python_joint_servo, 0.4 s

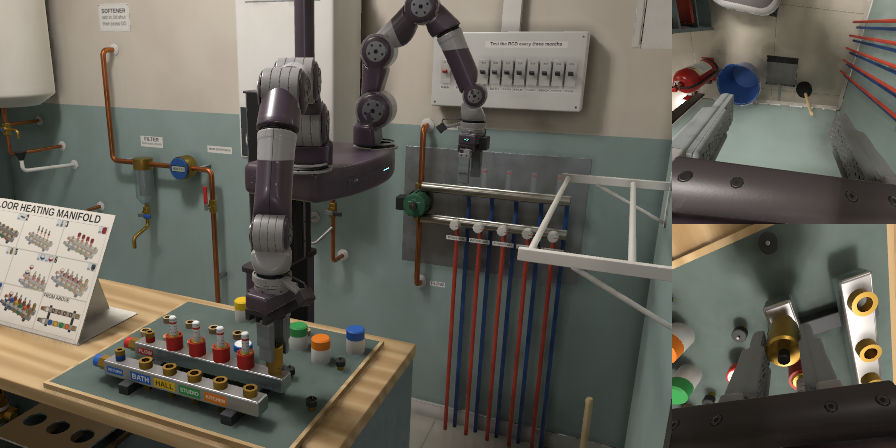R joints 65 50 33 72 0 26 119, 241 -582 968, 0 0 -100, -7 -100 0, 31. L joints 15 1 32 120 0 27 -15, 323 257 1153, 0 0 -100, 0 100 0, 94. Torso joints 908. Base. Camera 847 -1416 1505, -48 83 -28, 87 50 0
right.servo_j([1.141, 0.868, 0.568, 1.256, 0.002, 0.452, 2.069])
right.gripper.move(0.031)
left.servo_j([0.257, 0.025, 0.553, 2.100, 0.001, 0.464, -0.258])
left.gripper.move(0.094)
torso.move(0.908)
base.move(0.000, 0.000, 0.000)

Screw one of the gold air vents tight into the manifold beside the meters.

right.servo_j([1.140, 0.870, 0.566, 1.253, 0.002, 0.456, 2.088])
right.gripper.move(0.042)
